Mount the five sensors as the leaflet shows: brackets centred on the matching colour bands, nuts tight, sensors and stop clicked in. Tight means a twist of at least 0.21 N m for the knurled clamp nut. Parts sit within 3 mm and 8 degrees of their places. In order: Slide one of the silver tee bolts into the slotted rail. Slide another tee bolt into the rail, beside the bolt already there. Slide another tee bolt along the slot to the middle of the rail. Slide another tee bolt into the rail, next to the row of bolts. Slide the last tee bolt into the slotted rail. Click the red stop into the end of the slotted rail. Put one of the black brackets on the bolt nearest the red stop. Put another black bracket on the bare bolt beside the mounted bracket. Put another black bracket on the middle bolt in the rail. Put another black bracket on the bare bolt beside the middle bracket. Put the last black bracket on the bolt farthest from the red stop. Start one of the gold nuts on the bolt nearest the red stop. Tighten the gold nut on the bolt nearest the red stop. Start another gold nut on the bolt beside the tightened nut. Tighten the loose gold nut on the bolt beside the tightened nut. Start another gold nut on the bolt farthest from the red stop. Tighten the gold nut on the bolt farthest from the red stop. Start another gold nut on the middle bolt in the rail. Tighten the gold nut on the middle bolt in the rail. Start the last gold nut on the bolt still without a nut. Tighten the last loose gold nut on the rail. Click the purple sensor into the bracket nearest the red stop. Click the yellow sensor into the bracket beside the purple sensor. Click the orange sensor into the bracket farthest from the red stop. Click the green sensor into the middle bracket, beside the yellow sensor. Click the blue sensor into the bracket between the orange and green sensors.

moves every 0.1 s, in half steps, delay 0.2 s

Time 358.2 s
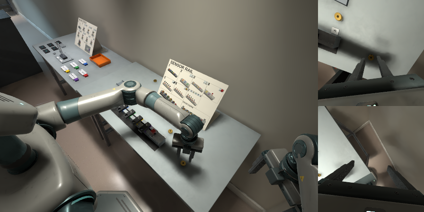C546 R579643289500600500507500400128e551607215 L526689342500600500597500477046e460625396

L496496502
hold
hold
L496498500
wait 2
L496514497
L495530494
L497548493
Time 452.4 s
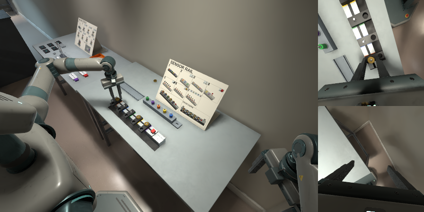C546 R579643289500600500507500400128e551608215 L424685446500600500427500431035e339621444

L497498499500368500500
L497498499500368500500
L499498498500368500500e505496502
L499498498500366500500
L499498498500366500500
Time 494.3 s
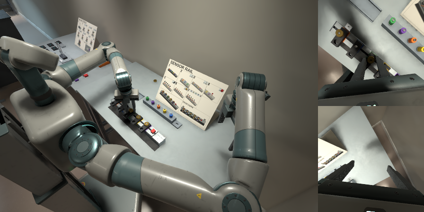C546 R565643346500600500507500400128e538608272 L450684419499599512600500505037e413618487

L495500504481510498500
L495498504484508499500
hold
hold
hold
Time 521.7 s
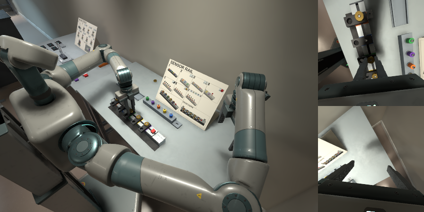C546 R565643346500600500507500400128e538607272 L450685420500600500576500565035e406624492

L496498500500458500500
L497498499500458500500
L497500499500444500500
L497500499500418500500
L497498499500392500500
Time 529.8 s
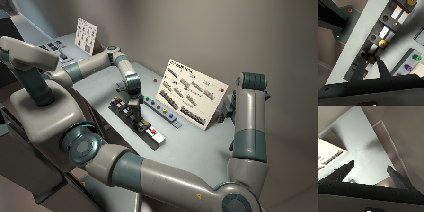C546 R566643346500600500507500400128e538608272 L463685406500600500509500600040e423622480

L498472501
L502462523499484498506
L511462561499458498500
L519476602500434500500e439482544
L526492629500418500500e426492550
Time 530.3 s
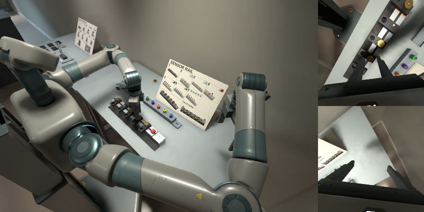C546 R566643346500600500507500400128e538608272 L464679410500600500499500600046e420619483

L529506641500410500500e427500546
L528512644500408500500
L526512645502408499500
L527510646502408499500
L525510647502408499500
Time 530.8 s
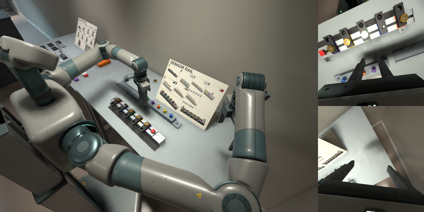C546 R565643346500600500507500400128e538608272 L471680441500600499436500577046e403619493

L525510647502408499500
L525510645502408499500
L526510645502408499500e487498506
L526510645502408499500
L528510644504408498500
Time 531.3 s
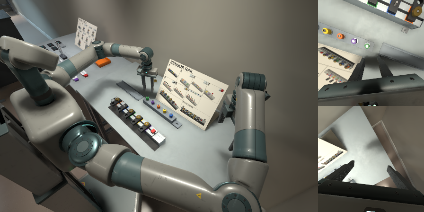C546 R565643346500600500507500400128e538608272 L477683474499600499401500515046e395620497

L528512644504408498500
L531512645504408498500
L528514633502414499500
L524514612502426499500
L517516578504448500500
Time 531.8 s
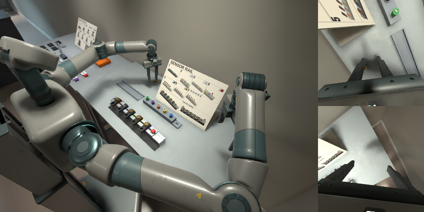C546 R565643346500600500507500400128e538608272 L484686506500600499416499446046e399621495

L509514542504472500500
L503512512
hold
hold
hold
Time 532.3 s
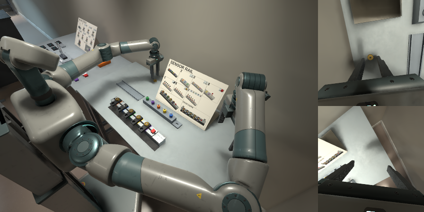C546 R565643346500600500507500400128e538608272 L486689517499600500431499428046e404623493

hold
hold
L497512504
L496528506
L494546507499500498500e503520496
L494556505
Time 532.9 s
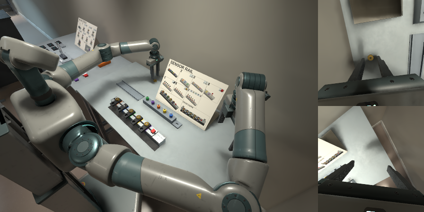C546 R565643346500600500507500400128e538608272 L486691517500600500431500428046e404624492

L494546505
L495532503
hold
hold
L497500499
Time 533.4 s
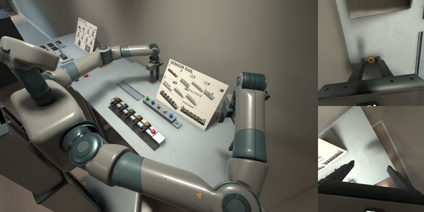C546 R565643346500600500507500400128e538608272 L486700518500600500430500428046e404628492

L497498499500500500460
L497498499500502500460
L497498499500502500473
hold
hold
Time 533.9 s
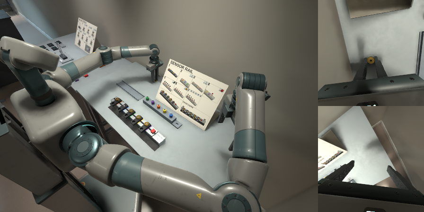C546 R565643346500600500507500400128e538608272 L486700518500600500430500429027e404628492

hold
L496478497500498500500
L492460493502492499500
L476450463502470499500
L458454429500444500500
L442460406497424499500e432486530
L436468398497416499500
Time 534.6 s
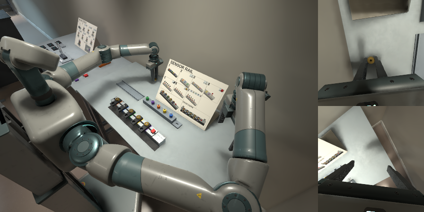C546 R566643346500600500507500400128e538608272 L484695514500600501438501421027e398625495

L434474394496412500500
L435476391496410502500
L434476389496408502500
L435476387496408502500
L434476388496408502500e475492508
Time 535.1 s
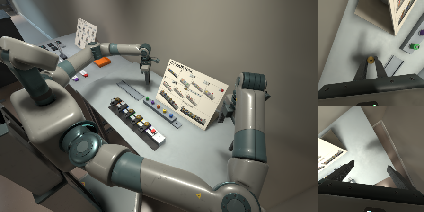C546 R565643346500600500507500400128e538608272 L470688492501600502500502400027e384624500

Re503500505 L435476387496408500500
L434476388496406500500
L435474387496408500500
L434478389496408502500
L435476391496410502500
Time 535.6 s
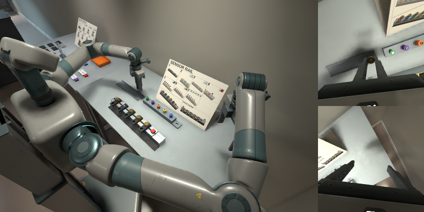C546 R565643346500600500507500400128e538608272 L456682467501600501566500425027e378621502

L435476391496410502500
L435476391498412501500
L440486400498418501500e531456490
L448504414498430501500e531460490
L463516440496450502500
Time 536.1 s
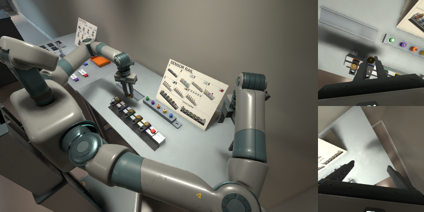C546 R565643346500600500507500400128e538608272 L442677443501600501599499485027e383616501

L478520468496474502500
L490514489
L495508498
hold
hold
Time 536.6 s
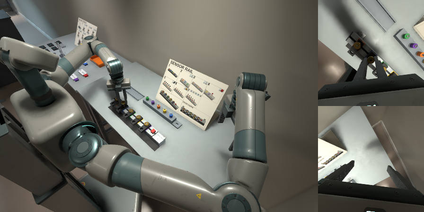C546 R565643346500600500507500400128e538608272 L437681433500600500599500513027e385615500

hold
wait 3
L498502501
L498506501
L498510501
L498510501
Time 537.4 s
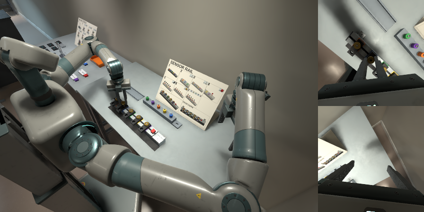C546 R565643346500600500507500400128e538608272 L437681433500600500599500513027e385615500

L497510499
L497508499
L497510499
L497510499
L497512499
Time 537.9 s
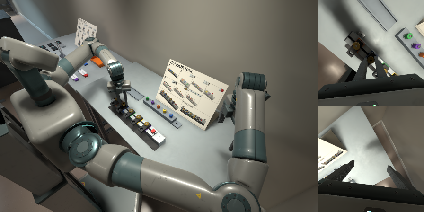C546 R565643346500600500507500400128e538608272 L437684433500600500599500513027e385617500

L497498499
hold
hold
hold
hold
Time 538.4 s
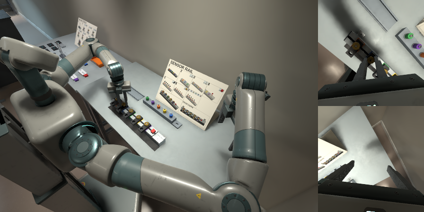C546 R565643346500600500507500400128e538608272 L437684433500600500599500513027e385617500

hold
L498498501500506500500
L496500502500544500500
L496500500500588500500
L496500500500620500500
L496500500500630500500
L496500500500632500500
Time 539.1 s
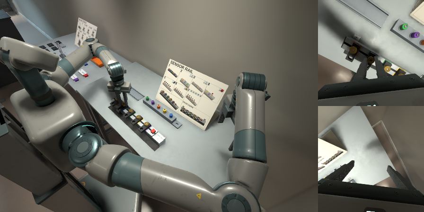C546 R565643346500600500507500400128e538608272 L437685433500600500595500469027e385618500

L496500502500632500500
L496500502500632500500e496502502
L496500502500632500500
L496500502500632500500
L496500502502632499500
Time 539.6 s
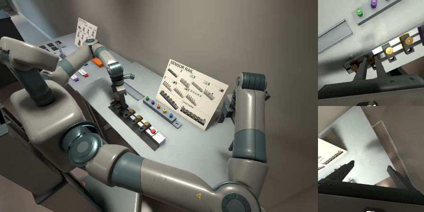C546 R565643346500600500507500400128e538608272 L436685433500600500523500403027e385619500

L496500502502632499500
L497500499500632500500
L497500499500632500500
L497500499500632500500e502498499
L497500499500632500500
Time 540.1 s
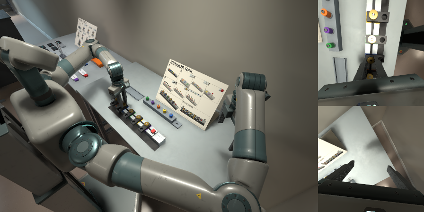C546 R565643346500600500507500400128e538608272 L437685433500600500428500430027e385620500

L497500499500632500500
L497500499500632500500
L497500499500632500500
L497500499500632500500
L497500499500634500500
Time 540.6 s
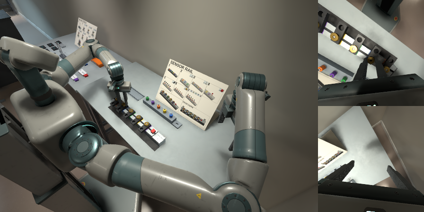C546 R565643346500600500507500400128e538608272 L437685433500600500403500526027e385620500

L497500499501636502500
L496500497501638502500
L496500497500638500500e502498499
L496500497500638500500
L496500497500638500500
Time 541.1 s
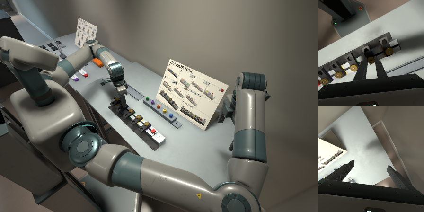C546 R565643346500600500507500400128e538608272 L437685433500600501475499597027e385620500

L496500497500638500500
L496500497498628501500
L496500497498590501500
L496500500498536501515
L496500500500466500508
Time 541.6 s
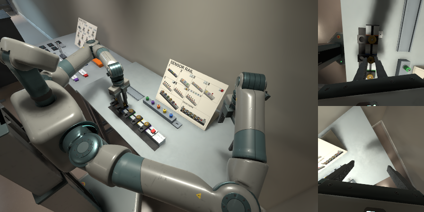C546 R565643346500600500507500400128e538608272 L437685433500600500567500574027e385621500

L496500500500410500500
L497498499500378500500
L498498501500368500500
L498498501500368500500e500496500
L498498501499368498500
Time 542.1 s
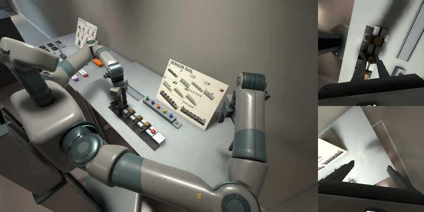C546 R565643346500600500507500400128e538608272 L437685433500600500513500599035e386621500

L497498499499368498500
L497498499500366500500
L497498499500366500500
L498498501500368500500e502492499
L498498501500368500500
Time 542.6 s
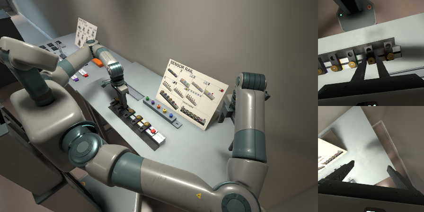C546 R565643346500600500507500400128e538608272 L437685433500600500421500561035e385621500

L496498500500368500500
L497498499500366500500
L497500499500366500500
L498500501500368500500
L496498502500368500500
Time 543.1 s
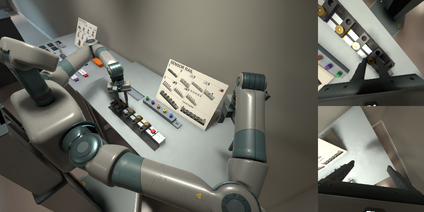C546 R565643346500600500507500400128e538608272 L437685433500600500407500463035e385619500

L496498502500368500500
L497498499500366500500
L497498499500366500500e500492500
L497498499500368500500
L496498502500368500500
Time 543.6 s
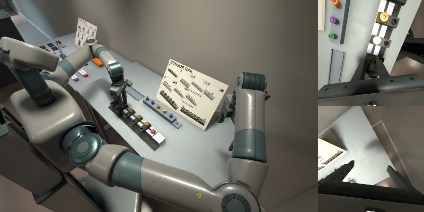C546 R565643346500600500507500400128e538608272 L437685433500600500485500401035e385619500

L496500500500368500500
L496498500500366500500
L497498499500368500500
L497498499499372498500
L497500499499408498500
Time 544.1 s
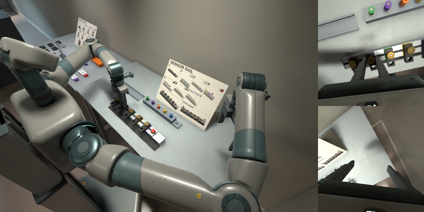C546 R565643346500600500507500400128e538608272 L437685433500600500577500436035e385618500

hold
L498498501500486500500
L498498501
hold
L497500499500506500483
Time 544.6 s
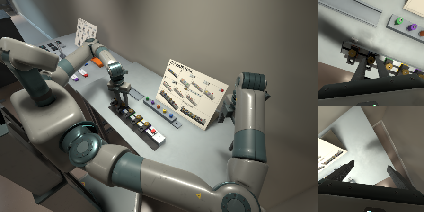C546 R565643346500600500507500400128e538608272 L437685433500600500596500472035e385618500

L497500499500542500500
L496498500500586500500
L497498499500618500500e502500499
L497500499500630500500
L497500499500632500500
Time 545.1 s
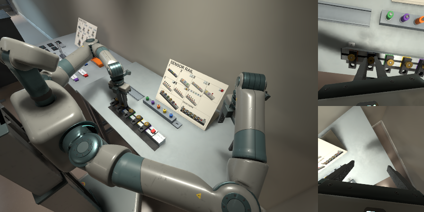C546 R565643346500600500507500400128e538608272 L437685433500600500576500435026e385619500

L496498500500632500500
L497498499500632500500
L497498499500632500500
L497498499500632500500
L497498499500632500500e501500502
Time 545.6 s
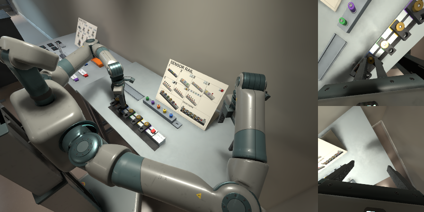C546 R565643346500600500507500400128e538608272 L437685433500600500483500401026e385619500

L497498499500632500500
L496498497500632500500
L496498497500632500500
L495500498500634500500
L496500500500634500500
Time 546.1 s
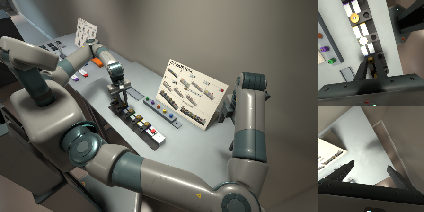C546 R566643346500600500507500400128e538608272 L437685433500600501407500464026e385620500

L496500500500632500500
L496500500501632502500e501496502
L497500499501632502500
L497500499501632502500
L497500499498632501500
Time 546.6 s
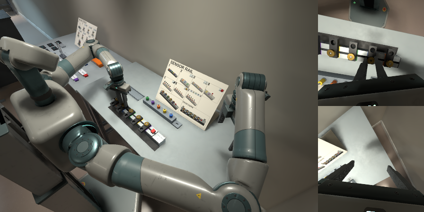C546 R565643346500600500507500400128e538608272 L437685433500600501421500562026e385619500

L496500500498632501500
L496500500498632501500
L496500500500632500500
L496500500500632500500
L496500500500632500500
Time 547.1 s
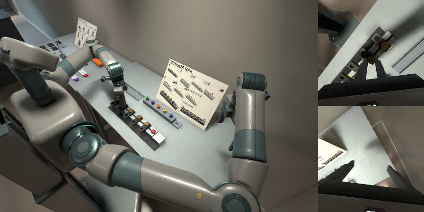C546 R565643346500600500507500400128e538608272 L437685433500600501512499599026e385621500

L496500500498602501500
L496500500499558503515
L496500500501492502509
L497500499500430500500e504492498
L499498498500388500500
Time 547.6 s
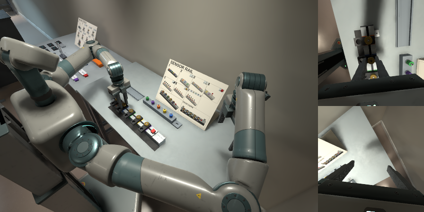C546 R565643346500600500507500400128e538608272 L436685433500600500568500573040e385622500

L497498499500370500500
L498496501499368498500
L498498501499368498500
L498498501499368498500
L497498499500368500500
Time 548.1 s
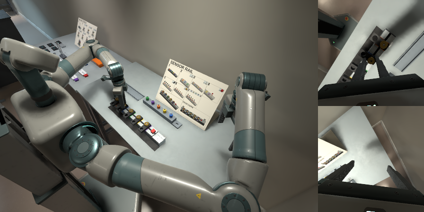C546 R565643346500600500507500400128e538609272 L436685433500600500481500598035e385620500

L497498499500368500500
L497498499500368500500
L498498501500366500500
L498498501500366500500
L498498501500368500500
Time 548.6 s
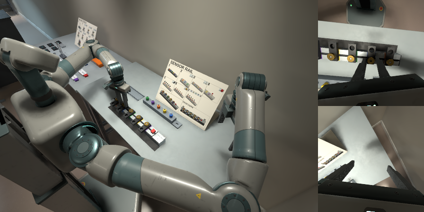C546 R565643346500600500507500400128e538609272 L437685433500600500406500533035e385620500

L497500499500368500500e502492499
L497500499500368500500
L497498499500368500500
L497498499500368500500
L497498499500368500500
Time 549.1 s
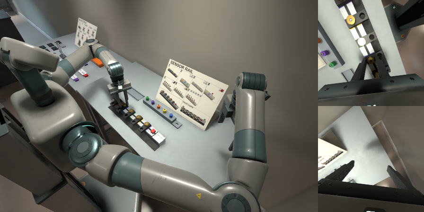C546 R565643346500600500507500400128e538608272 L437685433500600500423500436035e385619500

L498498501500368500500
L498498501500368500500
L498498501500368500500
L497500499499366498500
L497500499499366498500
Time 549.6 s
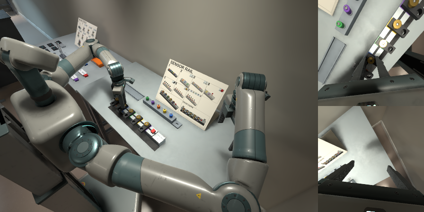C546 R565643346500600500507500400128e538608272 L437685433500600500516500401035e385619500

L496500500500368500500e498494501
L496498502500368500500
L498498501500392500500
L497498499500436500500
hold
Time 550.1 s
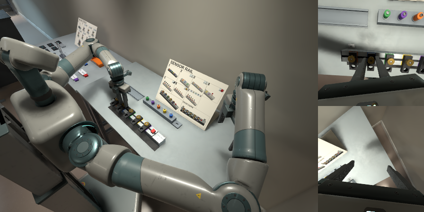C546 R565643346500600500507500400128e538608272 L437685433500600500592500460035e385618500

hold
hold
hold
L498498501499546498483
L498498501499592498500
L497500499500624500500
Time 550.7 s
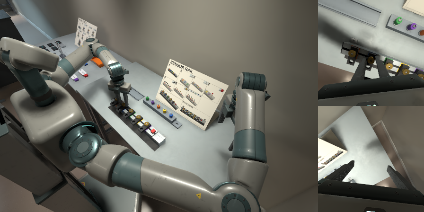C546 R565643346500600500507500400128e538608272 L437685433500600500595500469035e385618500

L497500499500630500500
L497500499500632500500
L497500499500632500500e500500500
L497500499500632500500
L497500499500632500500
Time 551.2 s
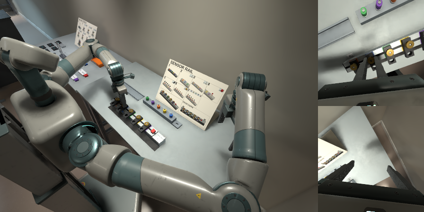C546 R565643346500600500507500400128e538608272 L437685433500600500531500405026e385619500

L497500499500632500500
L497500499500632500500
L497500499500632500500
L497500499500634500500
L497500499500636500500e497500504
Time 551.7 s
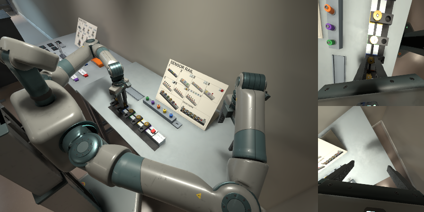C546 R565643346500600500507500400128e538608272 L437685433500600500434500425026e385620500

L497500499500636500500
L497500499500634500500
L497500499500632500500
L497500499500632500500
L497500499500632500500
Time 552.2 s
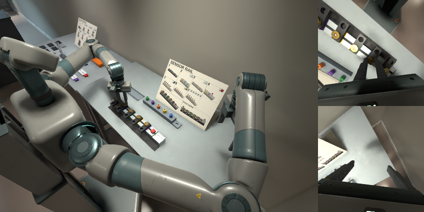C546 R565643346500600500507500400128e538608272 L437685433500600500402500520026e385620500

L497500499500632500500
L498500501500632500500
L498500501500632500500e496500502
L498500501498632501500
L498500501500632500500
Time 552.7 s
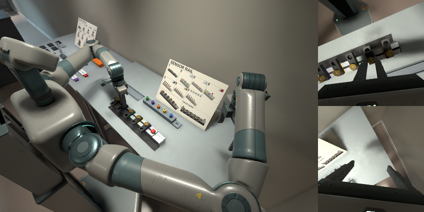C546 R565643346500600500507500400128e538608272 L437685433500600501466499594026e386621500

L497500499500632500500
L497500499499626498500
L497500499500592500500
L497500499500546500514
L497500499500478500509
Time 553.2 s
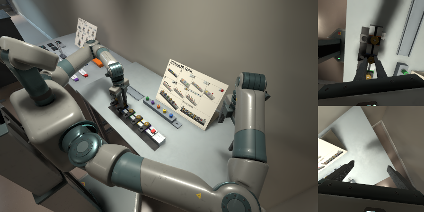C546 R565643346500600500507500400128e538608272 L437685433500600500561500579026e385621500

L498498501499420498500
L496498502499384498500
L496498502499372498500e495492503
L496498500500368500500
L497498499500368500500
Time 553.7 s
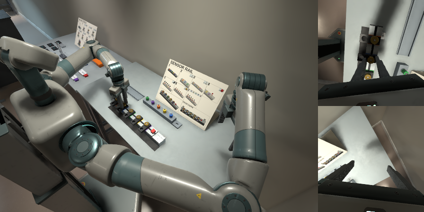C546 R565643346500600500507500400128e538608272 L437685433500600500528500596035e385621500

L499498498500368500500
L497498499499368498500
L497498499499368498500
L498498501500368500500
L498498501500368500500
